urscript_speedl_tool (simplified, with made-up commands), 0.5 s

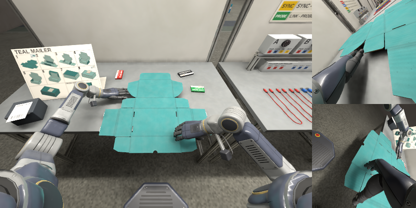R 158 522 237, 15 97 20, -99 13 8, 96, tips 15 -12 123, 21 106 124, 4 106 125, -13 107 122, -28 104 102. L -242 568 512, 22 97 13, -84 26 -47, 30, tips 55 -104 75, 26 -143 97, 5 -153 102, -18 -144 97, -39 -119 90. Base. Head 0 49. Camera 1399, 0 75 66, 100 0 0

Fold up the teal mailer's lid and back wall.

right: speedl(in_tool([-0.015, 0.017, -0.028, -0.03, -0.01, -0.01]), a=5)
right: rq_move(0)
right: set_thumb([0.000, 0.000, 0.000])
right: set_index([0.000, 0.000, 0.000])
right: set_middle([0.000, 0.000, 0.000])
right: set_ring([0.000, 0.000, 0.000])
right: set_little([0.000, 0.000, 0.000])
left: speedl(in_tool([0.013, -0.049, 0.011, 0.00, 0.00, 0.01]), a=5)
left: rq_move(177)
left: set_thumb([0.000, 0.000, 0.000])
left: set_index([0.000, 0.000, 0.000])
left: set_middle([0.000, 0.000, 0.000])
left: set_ring([0.000, 0.000, 0.000])
left: set_little([0.000, 0.000, 0.000])
set_base([0.000, 0.000, 0.000])
set_head([0.00, 0.00])
